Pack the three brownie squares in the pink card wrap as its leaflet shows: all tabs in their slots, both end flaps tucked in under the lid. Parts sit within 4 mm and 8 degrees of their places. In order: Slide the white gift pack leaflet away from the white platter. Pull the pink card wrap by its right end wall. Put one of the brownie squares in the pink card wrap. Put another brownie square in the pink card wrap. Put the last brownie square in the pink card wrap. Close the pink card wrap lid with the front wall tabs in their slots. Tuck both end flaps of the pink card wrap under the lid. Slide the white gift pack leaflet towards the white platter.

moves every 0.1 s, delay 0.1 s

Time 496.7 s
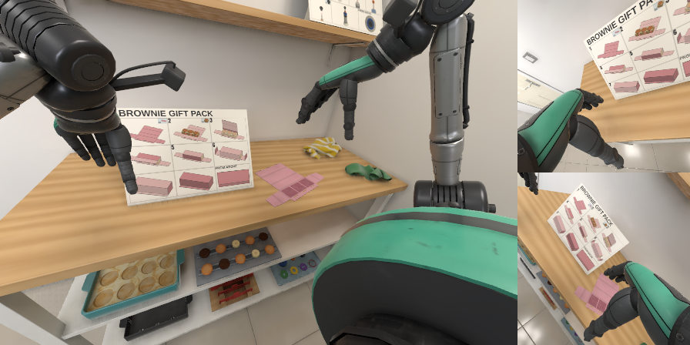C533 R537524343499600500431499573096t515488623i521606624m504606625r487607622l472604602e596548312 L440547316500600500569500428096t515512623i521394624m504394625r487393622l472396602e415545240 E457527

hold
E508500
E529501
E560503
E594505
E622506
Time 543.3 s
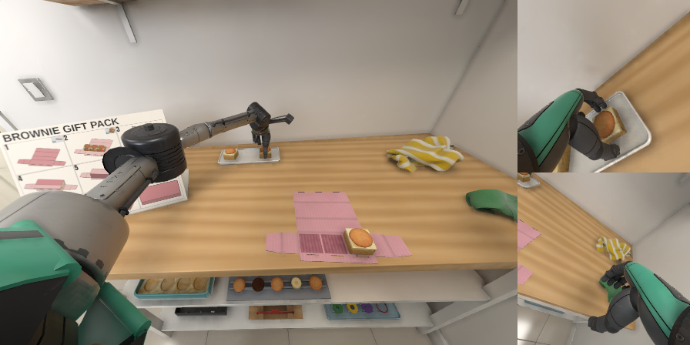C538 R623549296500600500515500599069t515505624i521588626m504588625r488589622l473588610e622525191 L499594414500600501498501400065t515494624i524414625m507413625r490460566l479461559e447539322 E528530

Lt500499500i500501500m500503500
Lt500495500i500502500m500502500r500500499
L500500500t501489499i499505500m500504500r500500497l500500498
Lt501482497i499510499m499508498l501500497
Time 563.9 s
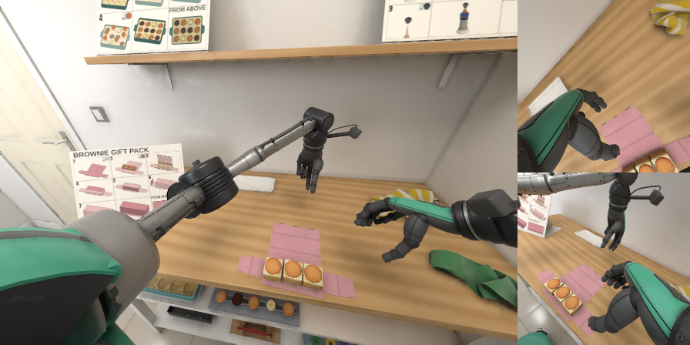C533 R560578310456590500484493599069t515505624i521588626m504588625r488589622l473588610e621555211 L540586364489586449482448416071t515496624i523410625m507411625r490459566l479460559e472551321 E528530

hold
hold
L496504492503500500500
L487508483506500499500
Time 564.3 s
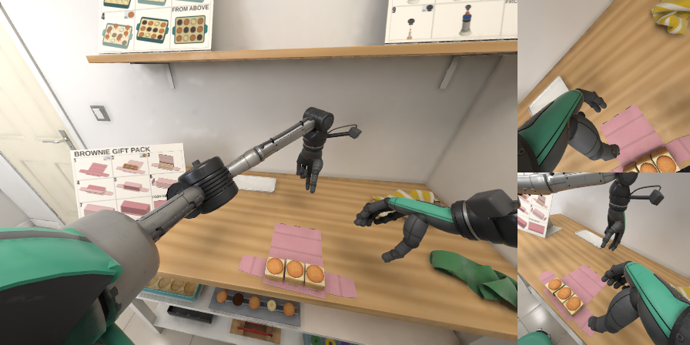C533 R560578310456590500484493599069t515505624i521588626m504588625r488589622l473588610e621555211 L540586363489586450482449416071t515496624i523410625m507411625r490459566l479460559e470553321 E528530

L477513475508499498500
L473516469509499497500
L472519465511500497500
L472520463512500497500
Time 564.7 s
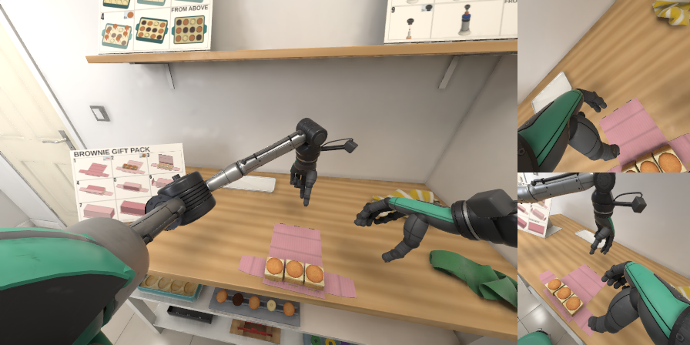C533 R560578310456590500484493599069t515505624i521588626m504588625r488589622l473588610e622555211 L532592352492592462481461410071t515496624i523410625m507411625r490459566l479460559e452565320 E528530

L472520462511500498500
L471520461511499498500e455511488
L470521462512499497500
L471522463512500498500
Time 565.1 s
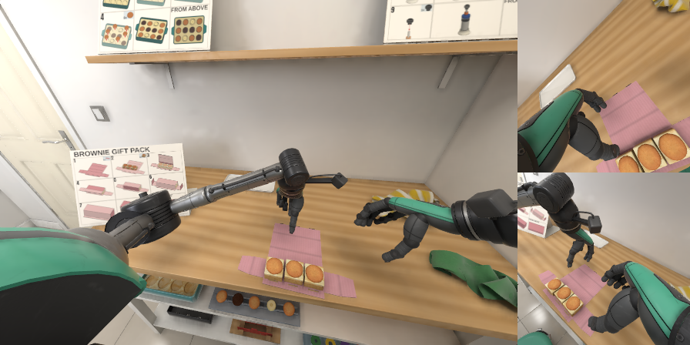C533 R560578310456590500484493599069t515505624i521588626m504588625r488589622l473588610e621555211 L519601336496598480481480404071t515496624i523410625m507411625r490459566l479460559e432570314 E528530

L478523465511500498500
L484524468509500498500
L491520475507500499500
L495515482505500499500
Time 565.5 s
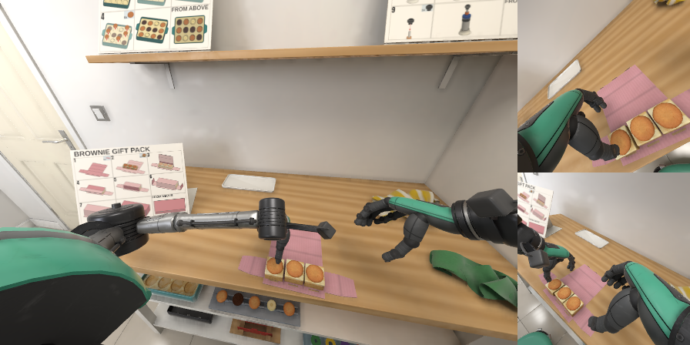C533 R560578310456590500484493599069t515505624i521588626m504588625r488589622l473588610e622555211 L512610324499600495481495402071t515496624i523410625m507411625r490459566l479460559e423573309 E528530

L498509491
L499504497501500500500
hold
hold
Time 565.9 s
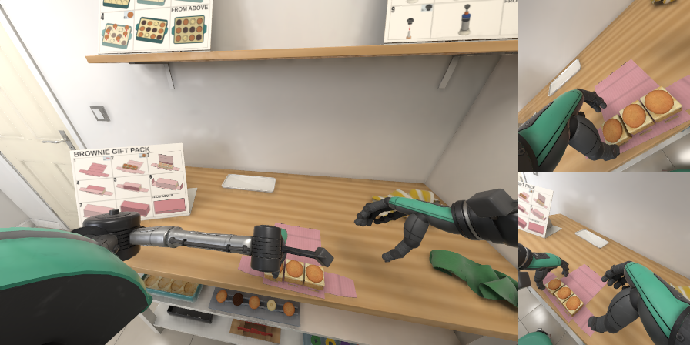C533 R560578310456590500484493599069t515505624i521588626m504588625r488589622l473588610e622555211 L510614319500600500481500402071t515496624i523410625m507411625r490459566l479460559e421575307 E528530

L497505500499499500500
L494511500
L494517500
L498518500
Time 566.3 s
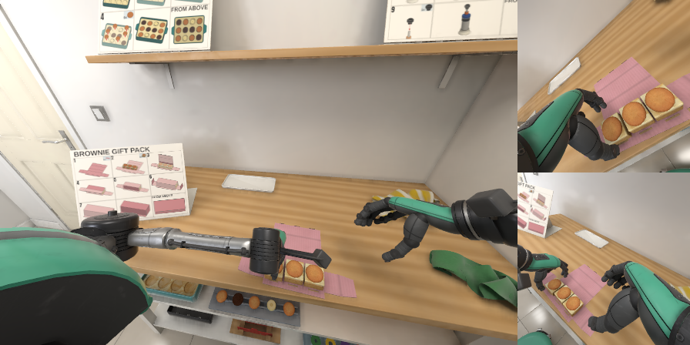C533 R560578310456590500484493599069t515505624i521588626m504588625r488589622l473588610e621555211 L509617319500600499482499402071t515496624i523410625m507411625r490459566l479460559e419575306 E528530

L499518500
L500515500e500501499
L500509500
hold
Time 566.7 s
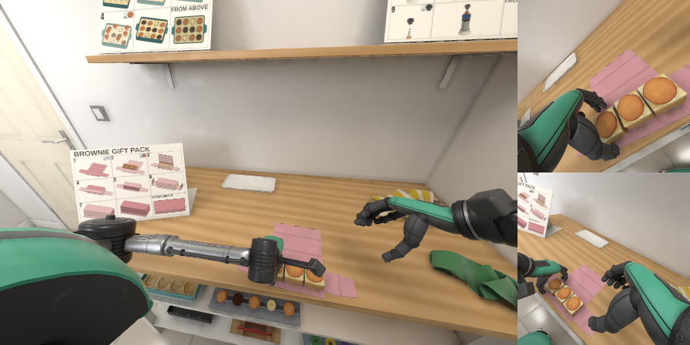C533 R560578310456590500484493599069t515505624i521588626m504588625r488589622l473588610e622555211 L508625319500600499482499402071t515496624i523410625m507411625r490459566l479460559e419576305 E528530

hold
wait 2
Lt500497500i500502500m500503500
Lt500491500i500508500m500508500
Lt500488500i500512500m500512500
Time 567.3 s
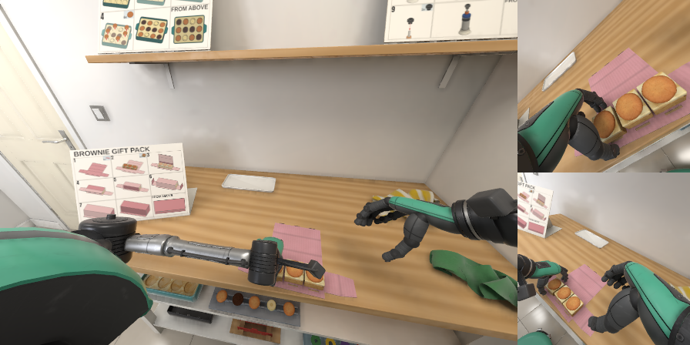C533 R560578310456590500484493599069t515505624i521588626m504588625r488589622l473588610e622555211 L508625319500600499482499402065t515494624i523413625m506413625r490459566l479460559e419576305 E528530

Lt500488500i500512500m500511500
Lt500497500i500501500m500501500
Lt501493499i500501499m500502499r500500498l500500499
Lt501486498i500504499m500505498r500500497l500500497
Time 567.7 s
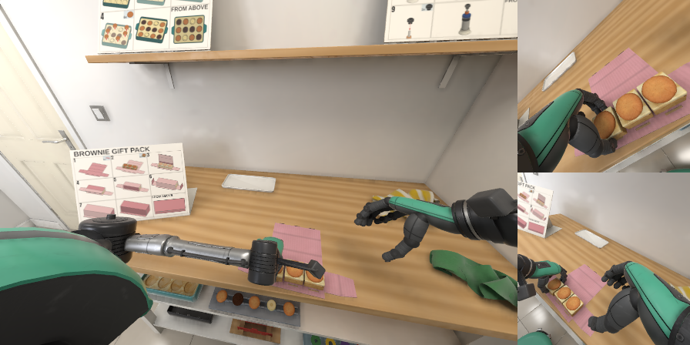C533 R560578310456590500484493599069t515505624i521588626m504588625r488589622l473588610e622555211 L508625319500600499482499402050t515486624i523420625m507420625r490459566l479460559e419576305 E528530

Lt501484497i499507499m500508498l501500497
Lt500484497i499510499m499510498r500500497
Lt500484498r500500497l501499498
Ll500500498
L501497501500501500500r500500497l500500498
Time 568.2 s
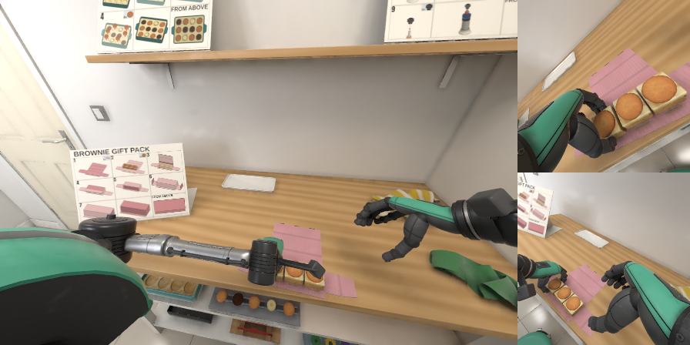C533 R560578310456590500484493599069t515505624i521588626m504588625r488589622l473588610e622555211 L508625319500600499482499402047t515484624i523422625m506422625r490459561l479460555e419576305 E528530

L501496502500502500500t501483497i500508499l500500498
L501499502500502500500m500508499r500500497l500499498
L501502502500502500500
L501502501
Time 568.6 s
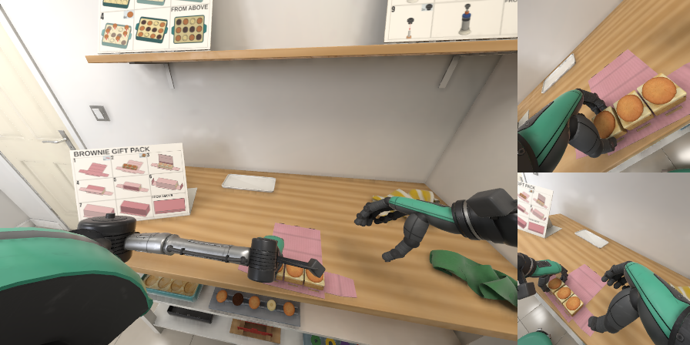C533 R560578310456590500484493599069t515505624i521588626m504588625r488589622l473588610e622555211 L509624320500600499480499402047t515484624i524422625m506422625r490459558l479460553e419576305 E528530

Lm500509498r499499498l500499498
L500500500
hold
Lt501487498i499506500m500507499r500499500
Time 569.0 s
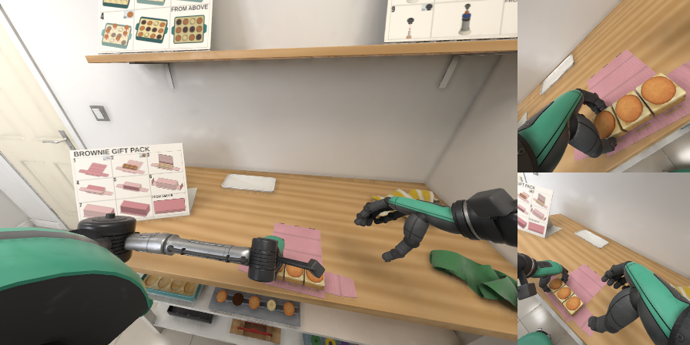C533 R560578310456590500484493599069t515505624i521588626m504588625r488589622l473588610e622555211 L509625320500600499479499402050t515486624i524420625m506420625r490459557l478458551e419576305 E528530

Lt500496500i500502500m500502500r500500501
Lt500501500i500499500m500499500l500500501
Lt500501500i500499500m500499500
Lt500502500i500498500m500498500
Lt500502500i500498500m500498500
Lt500506500i500494500m500494500r500501501l501501501
Lt500510500i500490500m500491500r500501504l500500503
Li500492500l501502504
Lt500505500i500496500l500501503
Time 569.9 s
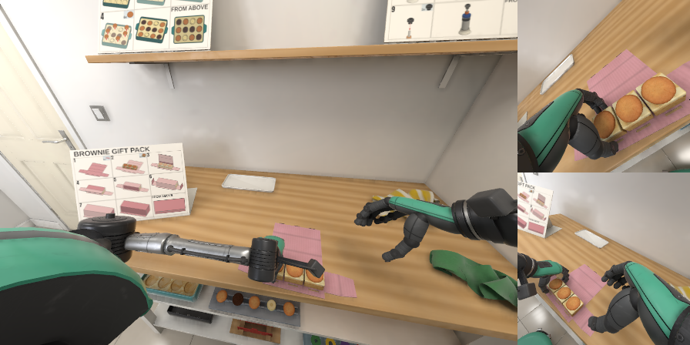C533 R560578310456590500484493599069t515505624i521588626m504588625r488589622l473588610e622555211 L509625320500600499479499402068t515495625i524411625m507412625r490460560l478459554e419576305 E528530

Lr500500502
Lr500500502l501501503
Lr500500502
Lr500500502l501501503
L500499500r500500502
L500492500r500500502
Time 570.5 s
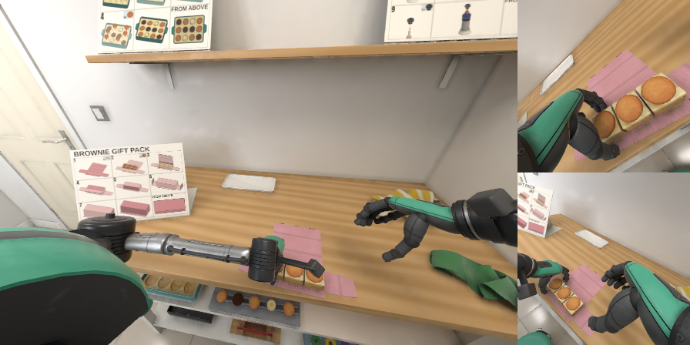C533 R560578310456590500484493599069t515505624i521588626m504588625r488589622l473588610e622555211 L509625320500600499479499402071t515496624i524411625m507411625r490460564l479461559e419576305 E528530

L500484500r500500502l500500501
L500479500
L500477500
L500478500
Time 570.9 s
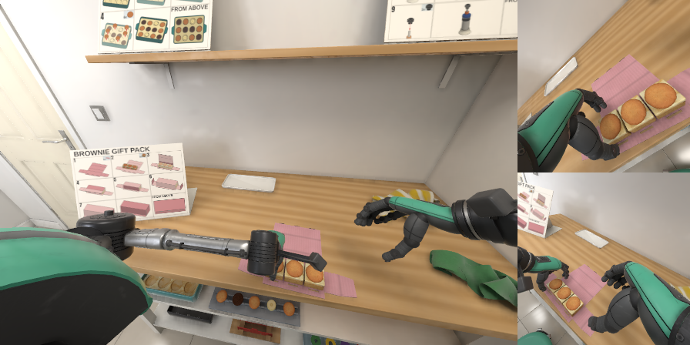C533 R560578310456590500484493599069t515505624i521588626m504588625r488589622l473588610e622555211 L509616320500600499479500402071t515496624i524411625m507411625r490460566l479461560e419574306 E528530

L500482500
L500489500
hold
hold
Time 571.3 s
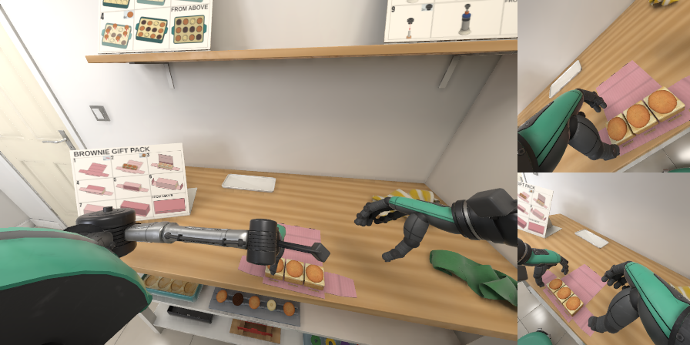C533 R560578310456590500484493599069t515505624i521588626m504588625r488589622l473588610e622555211 L509612320500600499479499402071t515496624i524411625m507411625r490460566l479461560e419573307 E528530

hold
Li500499500
Lt500504500i499495500m499497500r500501505l500500501
Lt500509500i498489500m499492500r499499524l501502514
Lt500514499i498489500m498486500r497474550l499490538
Lt500512499i498489499m498486500r497442550l494458547
Lr499441531l492436529
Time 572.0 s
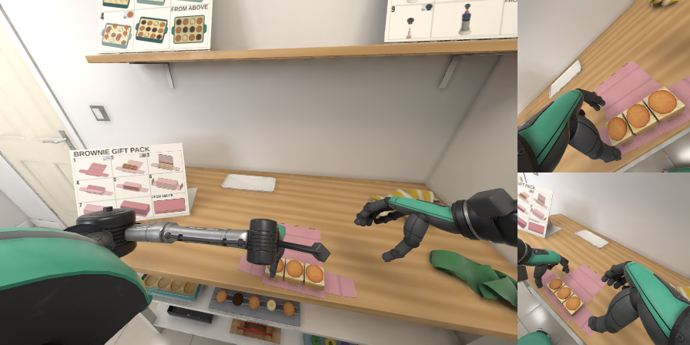C533 R560578310456590500484493599069t515505624i521588626m504588625r488589622l473588610e622555211 L509612320500600499479499402093t515507624i522399625m505400626r489451605l479461586e419573307 E528530

Lr500456507
Lr501483498l499474495
Lr500491498l500490495
Ri500501500 Lt500501500
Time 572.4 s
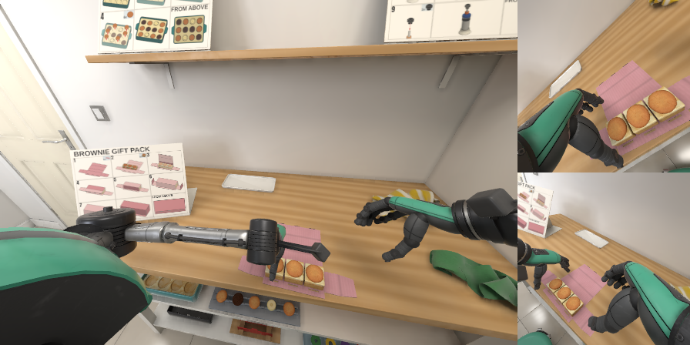C533 R560578310456590500484493599069t515505624i521588626m504588625r488589622l473588610e622555211 L509612320500600499479499402096t515511623i521396625m504394625r488397622l472400605e419573307 E528530

Rt500497501i501504500m500502500r500496499l500503499 Ll500496498
Rt500491500i502510500m501508500r500479493l501489501
Rt500486499i502514499m502514500r501457474l505462493
Rt500486498i502510499m502515500r502457452l507450468
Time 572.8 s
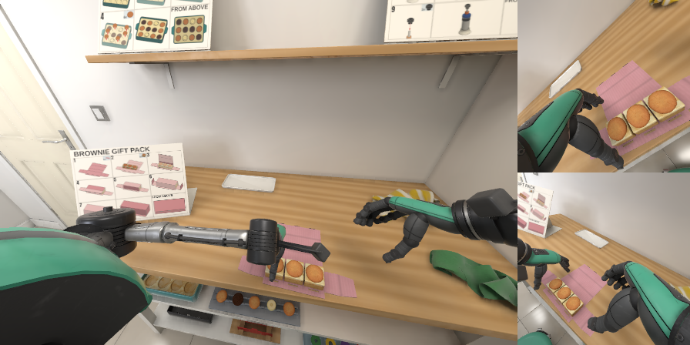C533 R560578310456590500484493599080t515499625i522595626m504593626r488576618l474581611e622555211 L509612320500600499479499402096t515512623i521396625m504394625r488393621l472396602e419573307 E528530

Ri501508499r501473457l504466451
Rr501492474l500491459
Rm500502500r501499492l499503481
Rl501500496
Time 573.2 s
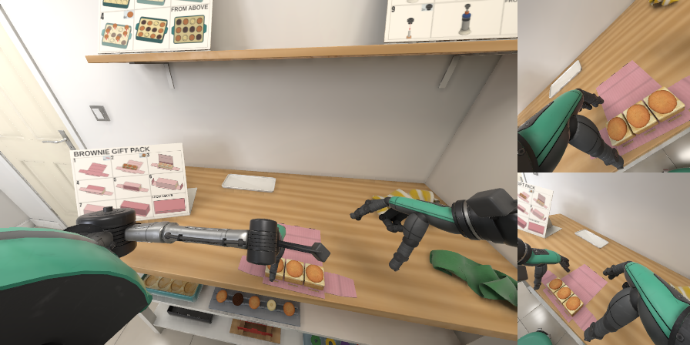C533 R560578310456590500484493599096t515487623i523605624m506606626r490540571l478539564e622555211 L509612320500600499479499402096t515512623i521396625m504394625r488393621l472395602e419573307 E528530

R500501500t500508502i500497501m500498500r500501495l501499496 L501500501t500498501i500502501m500502500r500503500l500501501
R498509500t500513502i500492501m500492500 L507499509498500501500t500492502i500507501m500508500r500509500l500506503
R495520501t500516501i500488500m500488499 L514498519494500501500t500488501i500511500m500512500r500513500l500509505
R493533501t500512500m500489499 L522497529490500502500t500486501i500511500m500512500r500513500l500510505e523498512
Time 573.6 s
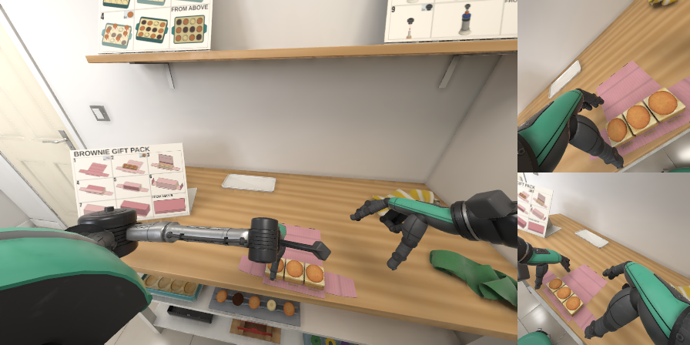C533 R560580310456590500484493599088t515497625i523598627m506601626r490540566l479539560e621556211 L511612323499600497479497402094t515509624i521401626m504399625r488399621l472400605e423573309 E528530

R492542502t500510500m500488500 L528497538488500503500i500509499m500512500r500513500l500511503e532497515
R491547502t500512500i501495499m500487500 L532497543487501503500i500511500m500512500r500513500l500511502e539497515
R489549502500500501500t500515500i500489500m500488500 L534500544486501503500t500497498i500512500m500512500r500512500l500511501
R490548501i500487500m500488500 L534505545486500503500t500493499i500512500m500512500r500512500l500511500
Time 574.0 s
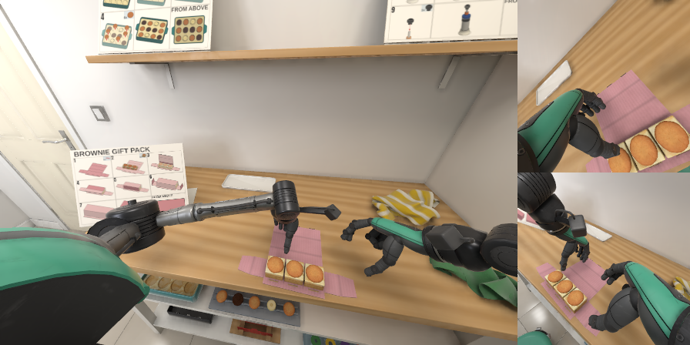C533 R556599311456590499484493599061t515511625i524589625m506585625r490540566l479539559e619563211 L523611339495597478479478405066t515496625i521415625m504414625r488416621l472415609e439572315 E528530

R491545501t500510500i500488500m500488500 L533511544486500503500t500490500i500512500m500512500r500512500l500512500
R493536501t500502500i500488500m500489500 L529516540487500503500t500489500i500512500m500512500r500512500l500512500
R494526501t500502500i500495500m500495500 L526520535489500503500t500488500i500512500m500512500r500512500l500512500
R496515500t500502500i500495500m500497500 L520520528491500502500t500489500i500511500m500512500r500507500l500505500
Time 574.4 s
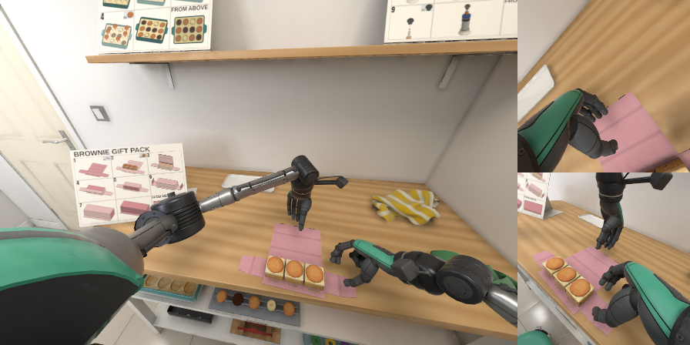C533 R552616311455589499484493598036t515521625i524573625m506571625r490540566l479539559e616570212 L536616356490590457480456412041t515485624i521430626m504429626r488431621l472429609e462569318 E528530

Ri500499500 L514517521494500502500t500489500i500506500m500506500r500505500l500505500
R500500500t501500500 L508510512497499501500t500489500i500504500m500505500r500503500l500503500
Rt501503499i500499500m500499500 Lt500499500i500502500
Rt500501500 L499501501t501495499i500505499m500503499
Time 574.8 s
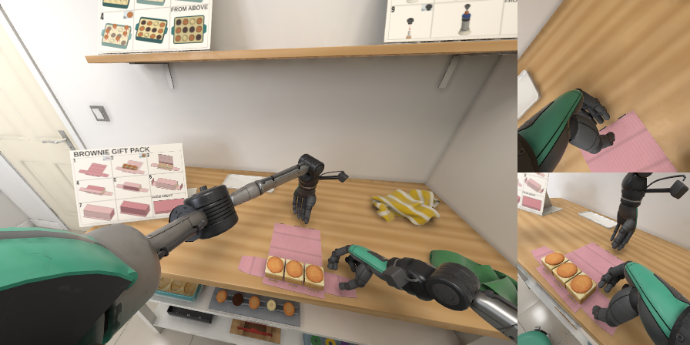C533 R551619311455589499484493598033t515523625i524571625m506570625r490540566l479539559e615571212 L541621364489585449481447417019t515472625i521438626m504438626r488437621l472436609e474565316 E528530

Ri500499500 L499501500t500497500i501500500m500500499
Lt500494499i500501499m500501499
Rm500501500 Lt499500500i500498500m500499500
R500503500 L500502500t500496500i500503500m500504500r500505500l500505500
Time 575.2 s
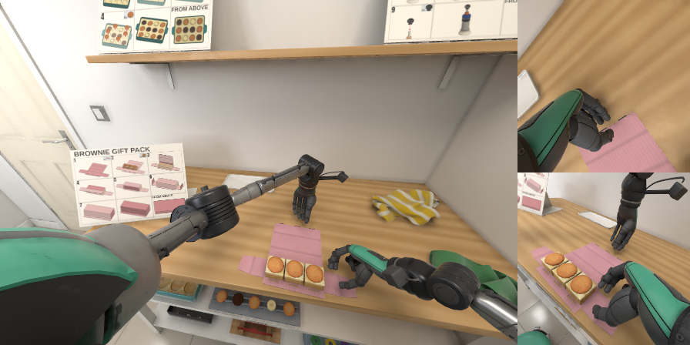C533 R551619311455590499484493598031t515524624i524570625m506569625r490540566l479539559e616571212 L541622364489586449481448416014t515469624i521440625m504439625r488438621l472436609e474566316 E528530

R500512501 L500505501501500500500m500504501
R500520501500499500500 L500509501i500504500r500505500l501505500
R500521501 L500511501502500500500t500496500i500505500m500504500r500505500l501505500
R500517501 L500510501t500496500m500505500r500505500l500505500
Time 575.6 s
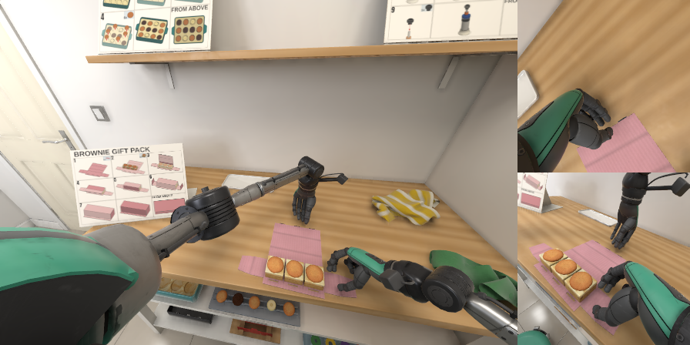C533 R552625312455590499483493598031t515524625i524570625m506570625r490540566l479539559e614573213 L541624364489586450482449416007t515466624i521443625m504443626r488443622l472442609e474567316 E528530

R501515500 L500508501t500496500i500505500m500505500r500505500l500505500
R500512499e499501501 L500506500t500496500i500504500m500504500
Rm500500501 L500506500t500496500
Rm500500501 L500507501t500496500
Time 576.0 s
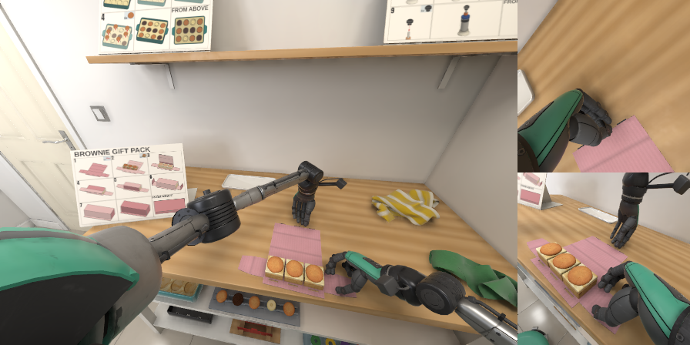C532 R552628313455589500483492598031t516524624i524570625m506570624r490540566l479539559e614574214 L541628365489587452481450415000t515461624i521448626m504449625r488449622l472447609e475568316 E528530

L500508501t500497499i500502499m500501499
Rt498500500 L499508500t501494498m500501499
Rt497500500 L499508499t501494498
Rm499500502 L499507499m500499501
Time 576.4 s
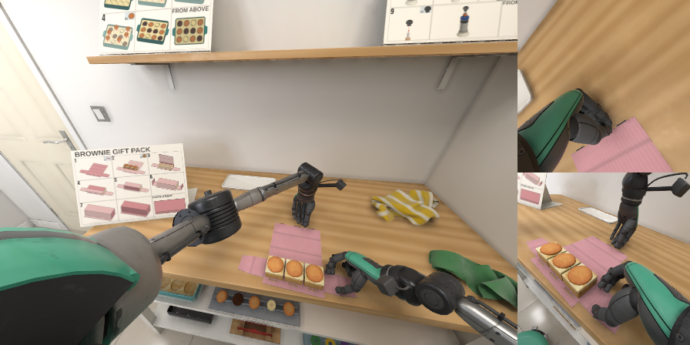C532 R552628313455589500483492598031t517524624i524570625m507570625r490540566l479539559e614574214 L542629365489587452481451415000t514461625i521453624m504452624r488449622l472447609e475568316 E528530

hold
Rt496500500
L499505499i500499501
L499502498
Rt496501500 L499499498
Rm500501502
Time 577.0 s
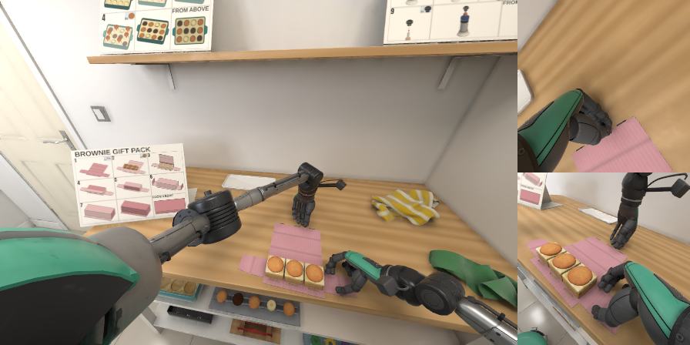C533 R552628313455589500483491598032t516523624i524570625m506569625r490540566l479539559e614574214 L542628365489587452481451415000t514461625i521451625m504451625r488449622l472447609e475568316 E528530

R500512498t495501500m500502502 L499501500i500501499
hold
Rm499502502
hold
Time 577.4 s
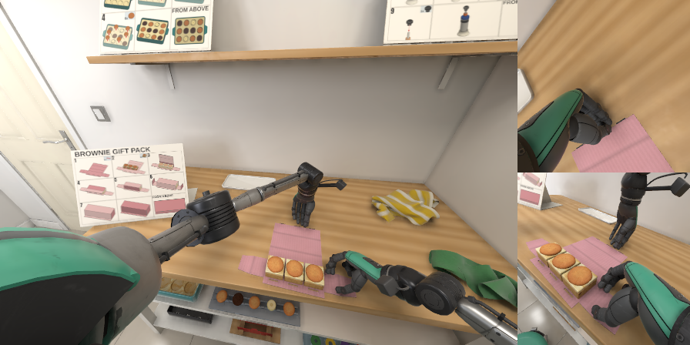C533 R552628313455589500484492598031t516523624i524570625m506569625r490540566l479539559e614574214 L541628364489587452482450415000t515460624i521450625m504450625r488449622l472447609e474568316 E528530

Rt494501500m499503502
Rt494502500 L501502502
hold
hold
Rt494501500 L500503499
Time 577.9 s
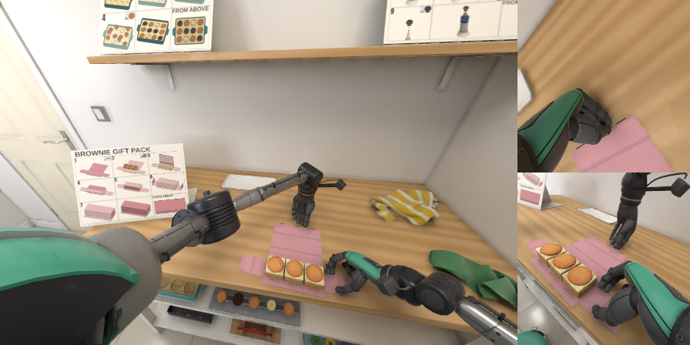C532 R552628313455589500483492598031t516524625i524570625m506570625r490540566l479539559e614574214 L541628365489587452481450415000t515460624i521450625m504450625r488449622l472447609e475568316 E528530

L499504496
Rt493501499 L498504494
L498503493
Li500502500m500501500r500502500l500501500
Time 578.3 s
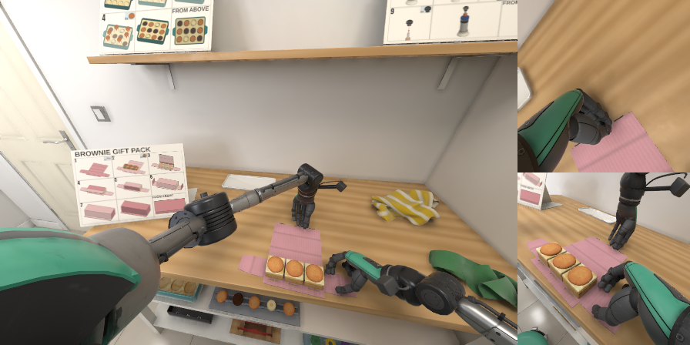C532 R552628313455589500484492598031t516523624i524570625m506569625r490540566l479539559e614573214 L541628362489587452481451415000t514460624i521450625m504449625r488449622l472447609e472570316 E528530

Rm500503502 L499504497r500504500l500504500
R500512498
Rm500504502
Rt493503500m499504503 L500504498499500500500m500503499
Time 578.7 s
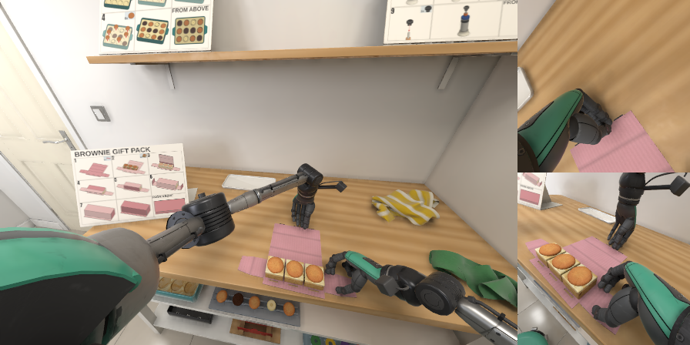C533 R552628313455589500484492598032t516523624i524570625m506569625r490540566l479539559e614573214 L540628362489587452481451415000t514460624i521451625m504449626r488453622l472451609e471570316 E528530

L500501497
Rt492503500m499505503 L499498497
L500493497
Rt493503499m500505502 L500488497498499500500
L500485496e497494505
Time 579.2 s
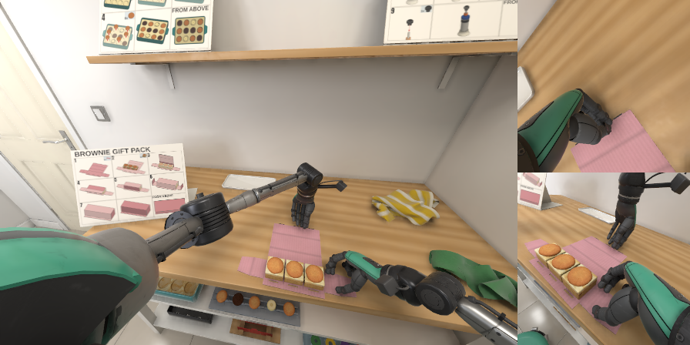C533 R552628313455589500484492598031t515523625i524570625m506569625r490540566l479539559e614573214 L540626361489587452481451415000t514460624i522450625m503446627r488453622l472451609e470570316 E528530

Rm500505502 L500484494497500501500e497493504
L500482491497500501500e496495504
L499481487
L498480482502500499500
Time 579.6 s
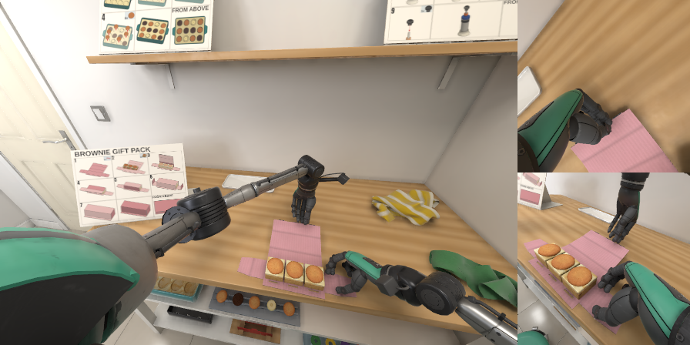C533 R552628312455589500484492598031t515523625i524570625m506569625r490540566l479539559e614573214 L539617359489586450482449416000t514460624i522450625m503443628r488453622l472451609e467567318 E528530

Rt493503498m500506502 L498480477507500498500
L496482474512500497500i499502499m501506497r500496500l500496500
L495482476516500496500
Rt493502499 L495486477517500496500
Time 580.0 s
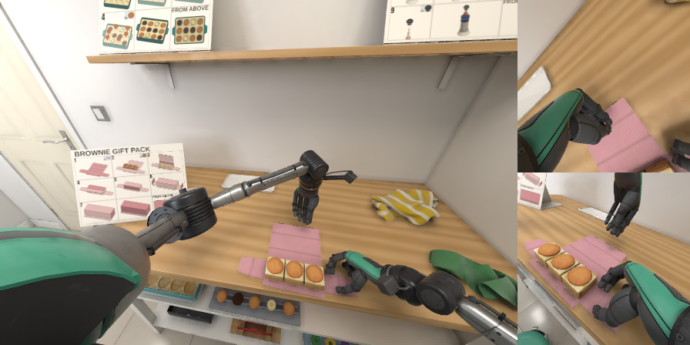C532 R552628313455589500484492598031t515524624i524570625m507571625r490540566l479539559e614573214 L538609350492593463480462409000t514460624i521450625m504451625r488451621l472450609e456570319 E528530

Rt498502500i500499500m500500501 L495490477517500496500
Rt500503500i500498500m500499500r500500498l500501498 L495494478517500496500
Rr500500497 L495497478517500496500
Rm499499500l500500497 L495500478517500497500
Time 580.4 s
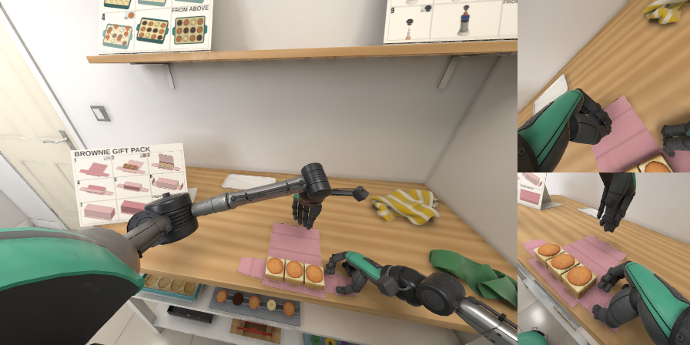C533 R552628313455589500484492598031t516524624i524569625m507570625r490540565l479539558e614573214 L536605340498599490479489403000t514460624i521450625m504450625r488449622l472447609e447572317 E528530

Rr500500497l500500498 L495503477517500497500
L495506480517500496500
L496509482516501496500e494505496
L497512485515500497500e497505496
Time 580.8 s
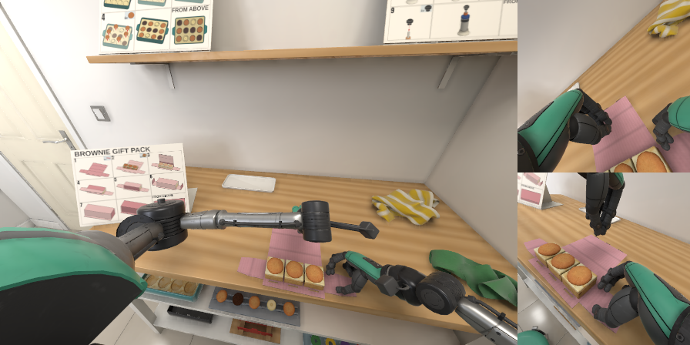C533 R552628313455589499483492598030t516524624i523568625m507570624r490540562l478540556e614573214 L534606332503599516479516403000t514460624i521450625m504450625r488449622l472447609e444575315 E528530

L498515489514500497500
L499517493514500497500
L499516496512500497500
L500510499507500498500
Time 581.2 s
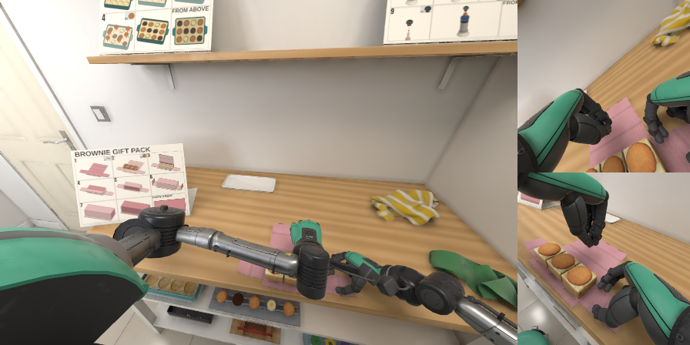C532 R552628313455589499483492598030t516524624i523568625m507570624r490540562l478540556e614574214 L533612328507594535481535408000t514460624i521450625m504450625r488449622l472447609e443578313 E528530

hold
hold
hold
L502499511493500502500
